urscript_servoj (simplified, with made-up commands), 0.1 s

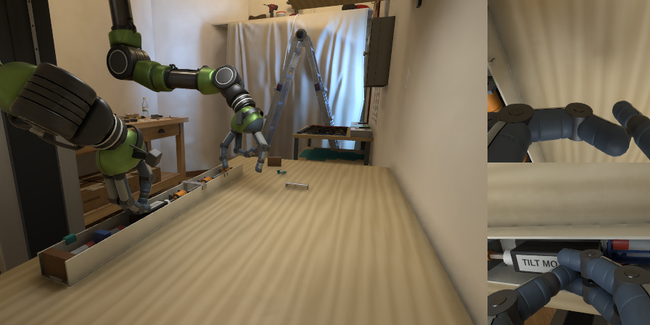R joints 4 -4 82 57 -87 78, 414 -110 49, 0 30 -95, 0 -95 -30, 0, tips 0 -1 142, 12 0 144, -12 0 144. L joints 2 -2 88 25 -47 163, 510 165 76, 0 -25 -97, 98 -17 5, 43, tips 0 47 145, 12 22 97, -12 -48 146. Torso joints 826. Base. Camera 781 -494 246, -37 90 -22, 93 38 0
right: servoj([0.0697, -0.0738, 1.4280, 0.9988, -1.5146, 1.3536])
right: rq_move(255)
right: set_thumb([0.000, -0.001, 0.142])
right: set_index([0.012, 0.000, 0.144])
right: set_middle([-0.012, 0.000, 0.144])
left: servoj([0.0301, -0.0431, 1.5398, 0.4449, -0.8259, 2.8388])
left: rq_move(168)
left: set_thumb([0.000, 0.047, 0.145])
left: set_index([0.012, 0.022, 0.097])
left: set_middle([-0.012, -0.048, 0.146])
set_torso([0.826])
set_base([0.000, 0.000, 0.0000])

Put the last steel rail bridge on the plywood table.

right: servoj([0.0640, -0.0673, 1.3989, 0.9932, -1.4962, 1.3420])
right: set_thumb([0.000, 0.018, 0.131])
right: set_index([0.012, -0.014, 0.137])
right: set_middle([-0.012, -0.015, 0.137])
left: servoj([-0.0272, -0.1787, 1.6481, 0.5415, -0.7807, 2.8777])
left: set_thumb([0.000, 0.048, 0.146])
set_base([0.000, 0.000, -0.0001])
